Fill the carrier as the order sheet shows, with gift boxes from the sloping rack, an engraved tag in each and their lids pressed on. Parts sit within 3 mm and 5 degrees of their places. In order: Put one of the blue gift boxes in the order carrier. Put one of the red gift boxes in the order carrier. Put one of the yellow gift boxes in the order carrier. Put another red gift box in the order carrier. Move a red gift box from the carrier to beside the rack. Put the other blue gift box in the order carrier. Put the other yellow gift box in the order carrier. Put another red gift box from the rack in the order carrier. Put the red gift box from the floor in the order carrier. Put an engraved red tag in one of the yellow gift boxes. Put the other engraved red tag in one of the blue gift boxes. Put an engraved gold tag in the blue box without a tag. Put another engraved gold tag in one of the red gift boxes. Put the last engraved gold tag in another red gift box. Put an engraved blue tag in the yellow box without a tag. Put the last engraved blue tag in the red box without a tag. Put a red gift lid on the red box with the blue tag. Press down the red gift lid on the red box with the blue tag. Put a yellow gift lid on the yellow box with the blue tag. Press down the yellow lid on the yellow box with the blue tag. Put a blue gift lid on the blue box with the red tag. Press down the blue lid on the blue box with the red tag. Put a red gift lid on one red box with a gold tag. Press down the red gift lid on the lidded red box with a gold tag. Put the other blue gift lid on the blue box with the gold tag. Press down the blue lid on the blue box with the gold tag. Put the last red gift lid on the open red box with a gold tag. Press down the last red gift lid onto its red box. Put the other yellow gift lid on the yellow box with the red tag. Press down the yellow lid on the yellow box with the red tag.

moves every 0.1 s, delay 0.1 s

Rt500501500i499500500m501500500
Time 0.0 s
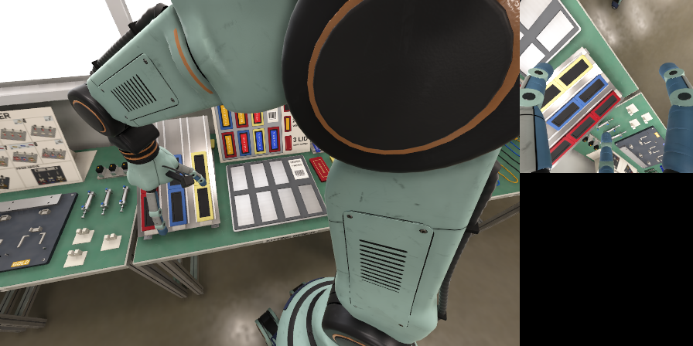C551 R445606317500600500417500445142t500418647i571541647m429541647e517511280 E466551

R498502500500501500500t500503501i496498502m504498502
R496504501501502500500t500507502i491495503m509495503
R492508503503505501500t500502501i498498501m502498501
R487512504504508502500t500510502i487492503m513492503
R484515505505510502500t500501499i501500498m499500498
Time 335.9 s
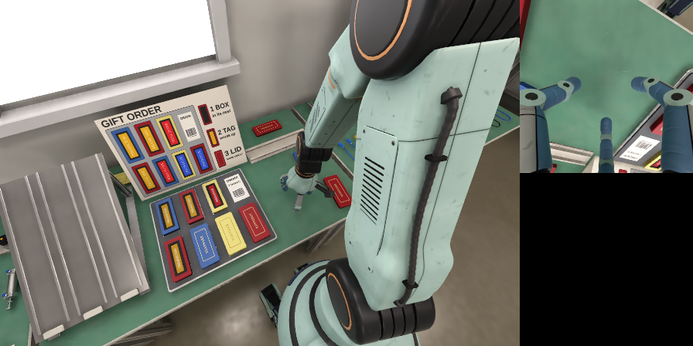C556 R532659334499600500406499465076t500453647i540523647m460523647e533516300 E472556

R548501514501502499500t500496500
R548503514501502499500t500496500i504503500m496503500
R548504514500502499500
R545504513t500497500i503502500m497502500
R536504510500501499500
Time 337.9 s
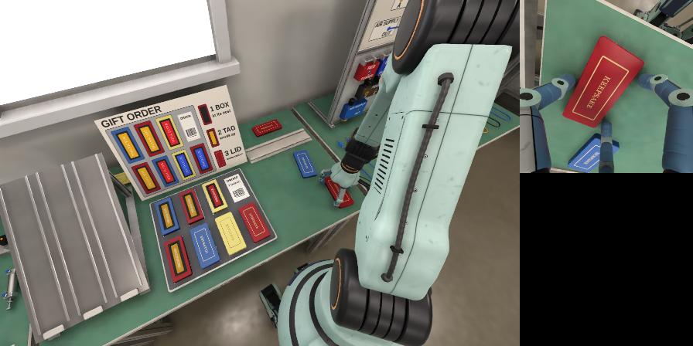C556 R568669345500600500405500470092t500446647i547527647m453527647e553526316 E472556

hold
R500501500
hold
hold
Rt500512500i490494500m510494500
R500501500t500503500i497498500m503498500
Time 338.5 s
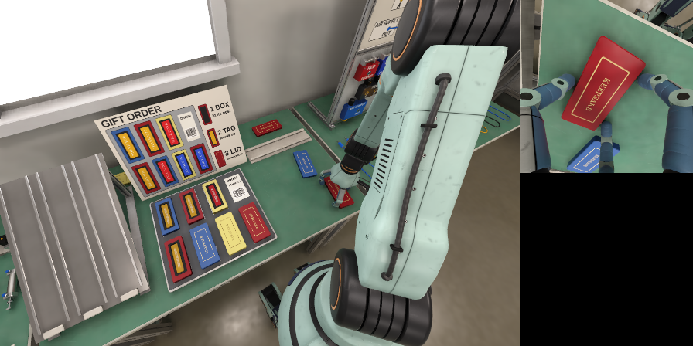C556 R568670345500600500405500470092t500446647i547527647m453527647e553527317 E472556

Rt500507499i490494499m510494499
Rt500511498i485491497m515491497
Rt500514498i482490497m518490497
Rt500518497i485489497m515489497
Rt500521497i491489498m509489498
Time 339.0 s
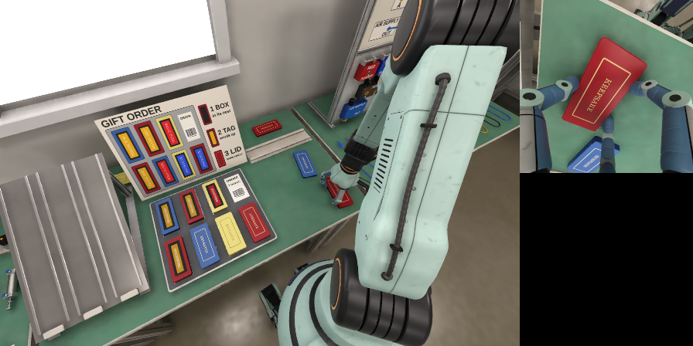C556 R568671345500600500405500470067t500452646i531522645m469522645e553527317 E472556

Rt500517498i498490499m502490499
Rt500513498i504491500m496491500
Rt500510499i507493501m493493501
Rt500509499i507495501m493495501
Rt500508499i507496500m494496500
Ri504495500
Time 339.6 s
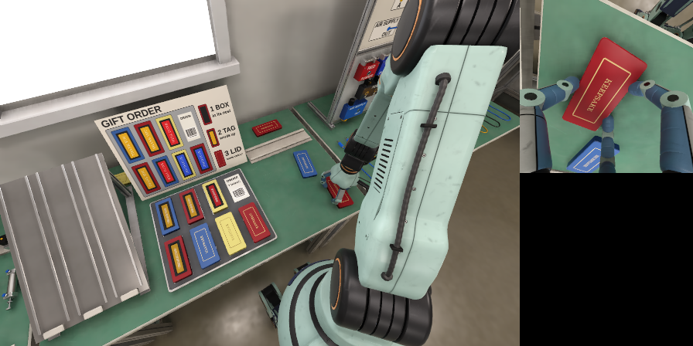C556 R568670345500600500405500470068t500453647i532522646m468522646e553527317 E472556

Rt500510499i502493500m498493500
Rt500516498i496490499m503490499
Rt500519496i493487497m507487497
Rt500517497
R500499501t500515497i496488498m504488498
R500496500t500515498i498489499m502489499
R500492500t500515498i499490499m501490499
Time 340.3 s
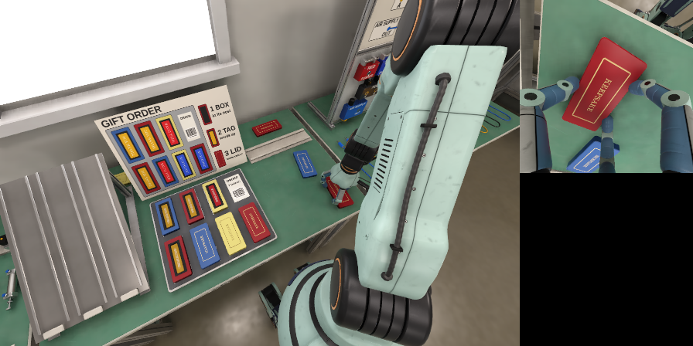C556 R568670345500600500405500470068t500453647i533521646m467521646e553527317 E472556

R499488499
R497484499t500514498i500490499m500490499
R495480501i500491499m500491499
R489480499
R482483495
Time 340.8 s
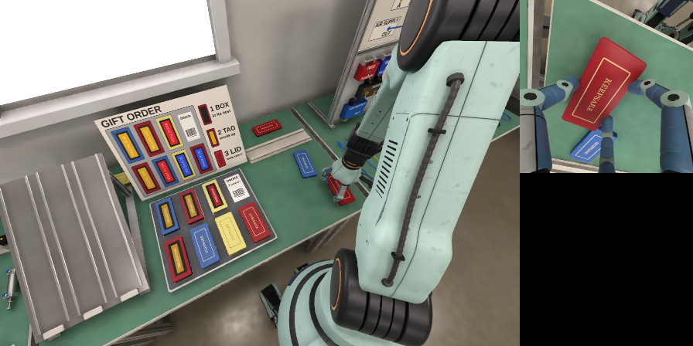C556 R567663345500600500405500470069t500452647i534521646m467521646e551522311 E472556

R474489492500499501500
R465496489500498501500
R458500488500498500500
R453501487500498500500
R452500487
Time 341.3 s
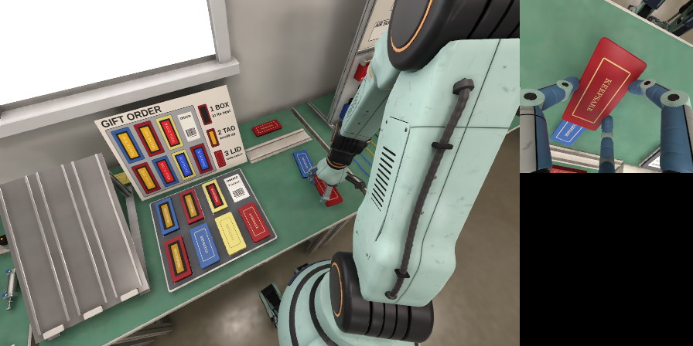C556 R551658340500600501405501468069t500452647i534521646m466521646e542517304 E472556

R452499487499498501500
R454499486
R454500485500498501500
R453500484500498501500
R454500483500498501500
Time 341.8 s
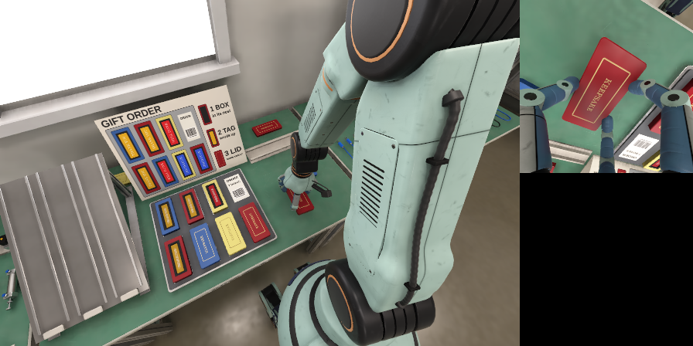C556 R528658333501600500406501465069t500452647i534521646m466521646e531515299 E472556

R456500481
R458499481499499501500
R460499481499498501500
R460500480
R460500479
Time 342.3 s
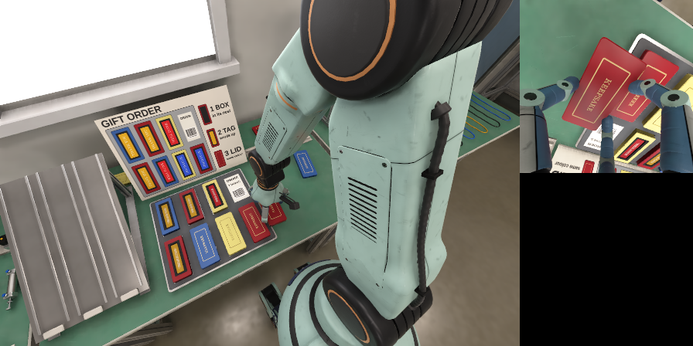C556 R502658322501600500408501461069t500452647i534521646m466521646e521515294 E472556

R460500479500499501500
R460500478
R460500478499499501500
R459501478499499501500
R460501478499499501500
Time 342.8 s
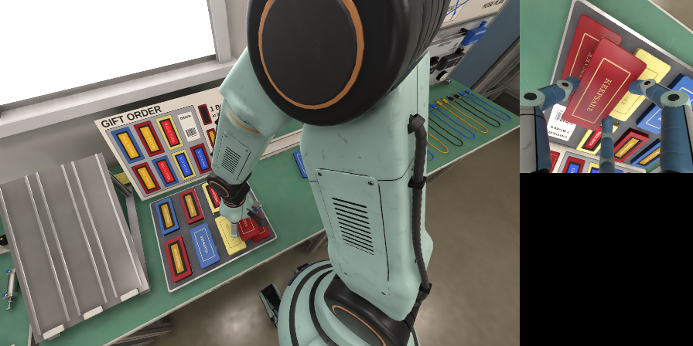C556 R480658311500600501408501460069t500452647i534521646m466521646e511517290 E472556

R460501477
R461500477500499501500
R461501478
R461501477499499500500
R461501477499499500500
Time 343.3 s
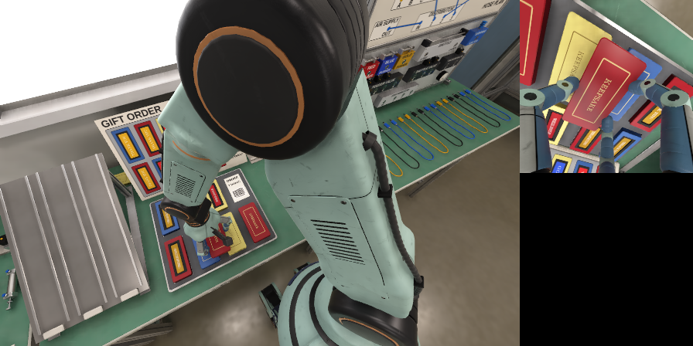C556 R459658298500600501409501458069t500452647i534521646m466521646e500520285 E472556

R461500478499499501500
R464500481
R469500484500499501500
R476501487
R483503491
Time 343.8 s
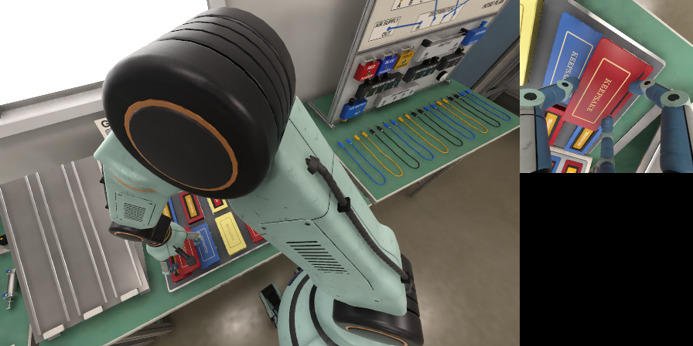C556 R439658287500600500410500457069t500452647i534521646m466521646e490525280 E472556

R489506494
R494509497
R497510498500499500500
R499508499
R501505500
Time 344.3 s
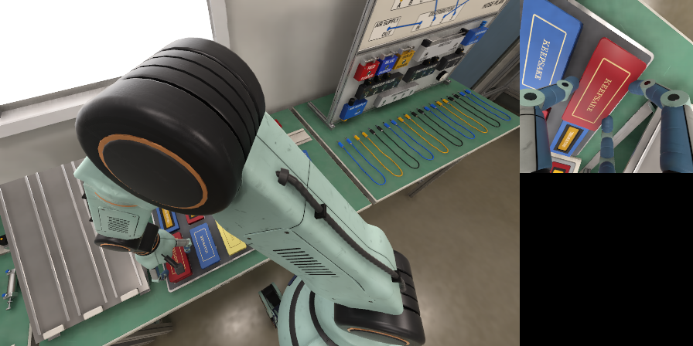C556 R433662284500600500410500456069t500452647i534521646m466521646e484529279 E472556

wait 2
R500500500
hold
R499501500
R499501500499500501500
R500501500
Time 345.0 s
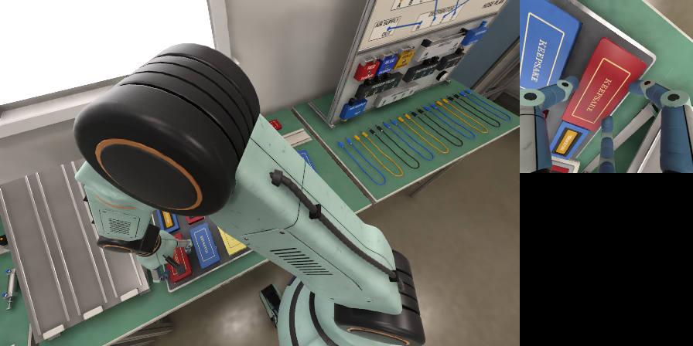C556 R433663284500600500410500456069t500452647i534521646m466521646e484530279 E472556

R500501500500500501500
R499501499500500501500
hold
R500500500
hold
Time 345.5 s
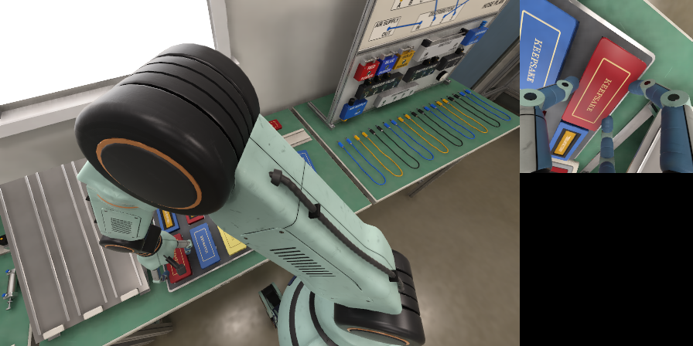C556 R433664284498600500410498456069t500452647i534521646m466521646e484530279 E472556

hold
hold
R500501501
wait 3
R500501500
R501502500
R500503500
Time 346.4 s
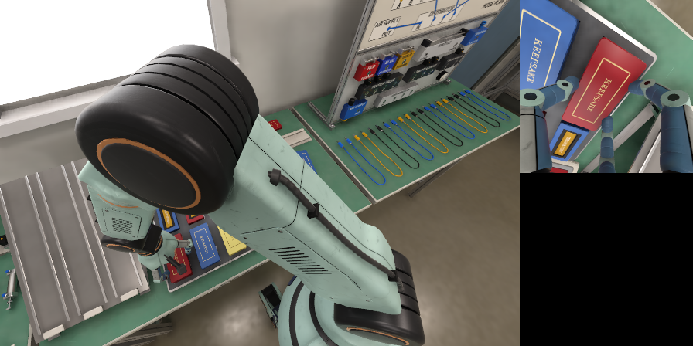C556 R433664284498600500410498456069t500452647i534521646m466521646e483530279 E472556

R500504500
R500504500
R500504500
hold
hold
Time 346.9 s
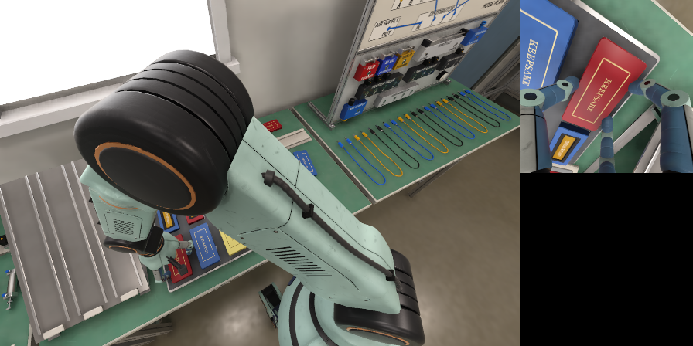C556 R433666284498600500410498456069t500452647i534521646m466521646e482531280 E472556

hold
Rt500507499i499496499m500496499
Rt500500499i499500500m501500500
Rt500498500i502501500m498501500
Rt500496500i504502500m496502500
Rt500491500i514506500m487506500
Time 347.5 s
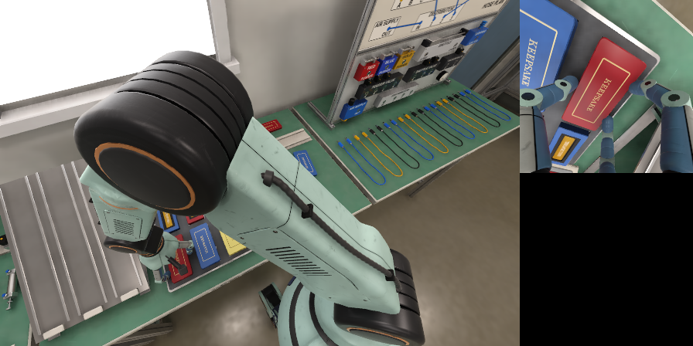C556 R433666284498600500410498456072t500450646i534522646m466522646e482531280 E472556

Rt500491500i514506500m486506500
Rt500497500i509504500m491504500
Rt500502500i503501500
hold
Rt500502500
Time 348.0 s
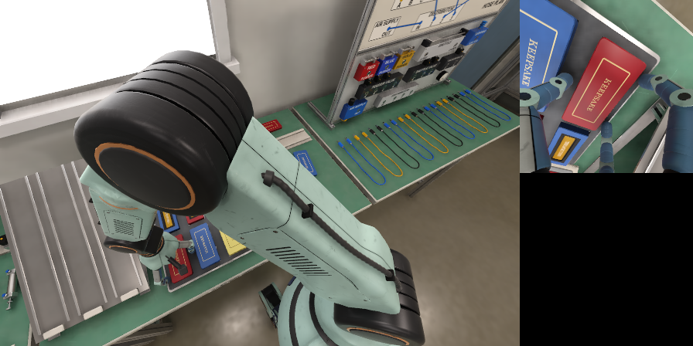C556 R433666284498600500410498456094t500444646i547528646m453528646e482531280 E472556

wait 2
R500496500
R500492500i499499500m501499500
R501491500t500504500i494496500m506496500
R501491500i496497500m504497500
R501494501t500511500i489494500m511494500
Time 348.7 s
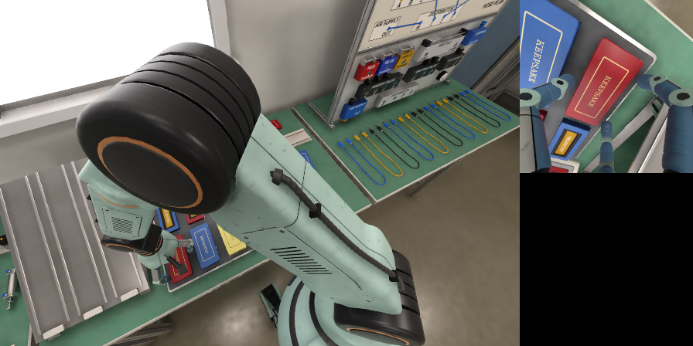C556 R433664284498600500410498456090t500446646i546526646m455527646e484530279 E472556

R502498501t500512500i489494500m510494500
R503499502t500512500i489494500m510494500
R504499502t500512500i490494500m510494500
R504500502t500512500i490494500m510494500
R503500502t500505500i496498500m504498500
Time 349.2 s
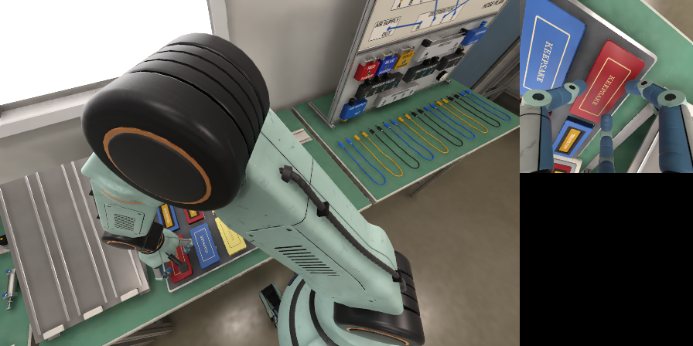C556 R435662285498600500410498456054t500465647i530517647m470518646e486528279 E472556

R502500501t500505500i496498500m504498500
R502500501t500505500i496498500m504498500
R502500501
Rt500505500i496497500m504497500
R500502500t500505500i496497500m504497500
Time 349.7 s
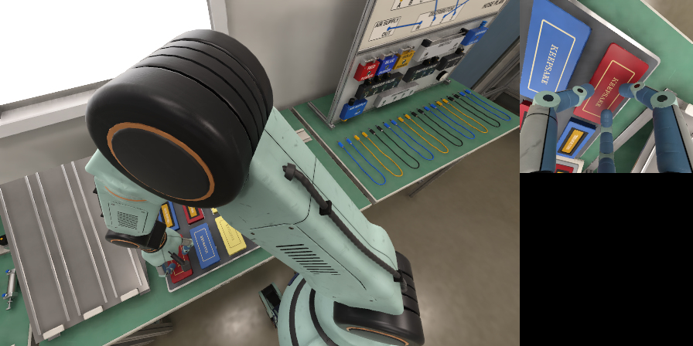C556 R436662286498600500410498456038t500473646i523514647m476514646e486528280 E472556

R499505501t500505500i496497500m504498500
R499506501t500505500i495498500m504498500
R500505500t500505500i495498500m504498500
R500504500t500504500i495498500m504498500
R500505499t500504500i496498500m504498500
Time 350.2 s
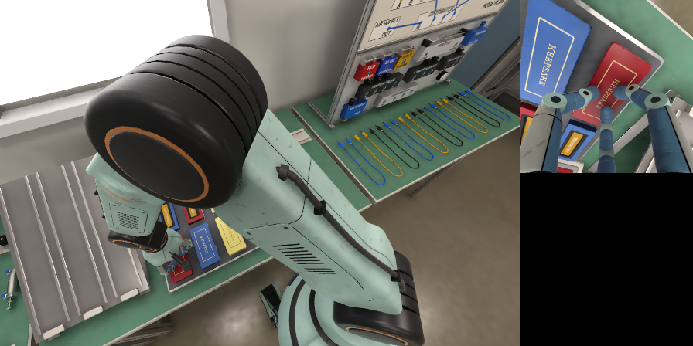C556 R435664286498600500410498456023t500482646i517510646m482511646e485529280 E472556

R500507499t500504500i496498500m504498500
R500508499t500503501i497498501m504498501
R501509500t500502501i497498501m503498501
R501511500t500502501i498499501m503498501
R501512499t500502501i497498501m503498501
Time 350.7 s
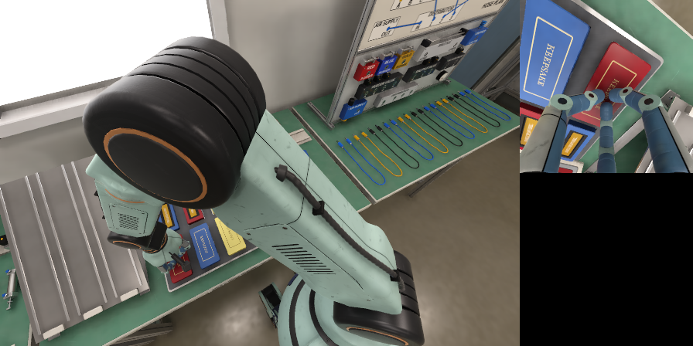C556 R435664286498600500410498456008t500489645i510506646m489507646e484529280 E472556

R501513499m502499501
R501513500t500501502i499499502m502499502
Ri499499502m502499502
Rt500501502i498499502
Rt500502501i497499501m503498501
Rt500499500i499500500m501500500
